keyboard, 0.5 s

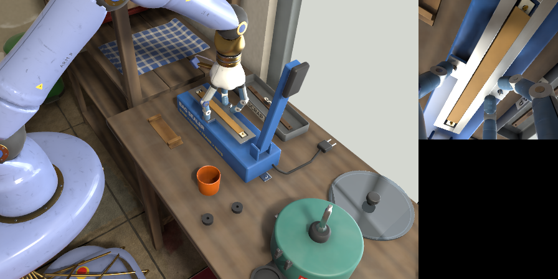R 44 678 760, -2 100 1, 82 1 58, 52, tips 0 -60 146, 18 13 146, -16 13 146. Base. Camera 1562, 0 73 69, 100 0 0

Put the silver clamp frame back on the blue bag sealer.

> r5 z84 thumb 0 -43 2 index 71 41 14 middle -72 42 14
